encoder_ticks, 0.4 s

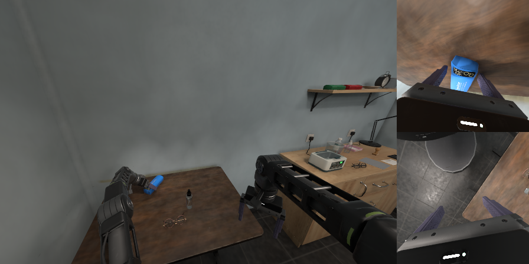R joints -46 29 -12 83 -11 81 38, 461 37 237, 0 0 -100, 0 100 0, 110. L joints 61 52 6 40 19 58 -60, 517 739 24, 56 -4 -83, -15 98 -15, 87. Torso joints 441. Camera 52 51 740, 80 48 -35, 52 -86 0
1521,2379,1912,2988,1927,2966,2480,110,2744,2636,2112,2500,2269,2708,1371,87,441

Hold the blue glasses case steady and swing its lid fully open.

1521,2380,1912,2988,1927,2967,2480,110,2743,2637,2112,2498,2269,2710,1372,29,441
